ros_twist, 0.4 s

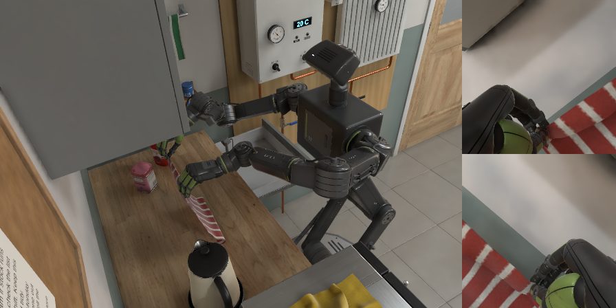R 633 -163 1207, 38 6 -92, 91 16 39, 0, tips 15 46 122, 19 58 126, 4 55 124, -13 51 121, -27 54 109. L 639 37 1206, 61 -7 -79, -78 10 -62, 0, tips 17 -46 121, 23 -59 125, 4 -54 124, -13 -52 122, -28 -54 109. Base. Camera 798 879 2002, -28 -73 -62, -90 43 -9

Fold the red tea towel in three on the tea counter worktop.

right_twist: {linear: {x: 0.124, y: 0.009, z: 0.103}, angular: {x: 0.02, y: -0.14, z: -0.01}}
right_gripper: {position: 0.000}
right_thumb: {thumb_x: 0.000, thumb_y: 0.000, thumb_z: 0.000}
right_index: {index_x: 0.000, index_y: 0.000, index_z: 0.000}
right_middle: {middle_x: 0.000, middle_y: 0.000, middle_z: 0.000}
right_ring: {ring_x: 0.000, ring_y: 0.000, ring_z: 0.000}
right_little: {little_x: 0.000, little_y: -0.003, little_z: 0.000}
left_twist: {linear: {x: 0.125, y: 0.009, z: 0.103}, angular: {x: -0.01, y: -0.15, z: 0.02}}
left_gripper: {position: 0.000}
left_thumb: {thumb_x: 0.000, thumb_y: 0.000, thumb_z: 0.000}
left_index: {index_x: 0.000, index_y: 0.000, index_z: 0.000}
left_middle: {middle_x: 0.000, middle_y: 0.000, middle_z: 0.000}
left_ring: {ring_x: 0.000, ring_y: 0.000, ring_z: 0.000}
left_little: {little_x: 0.000, little_y: 0.000, little_z: 0.000}
cmd_vel: {linear: {x: 0.000, y: 0.000}, angular: {z: 0.000}}
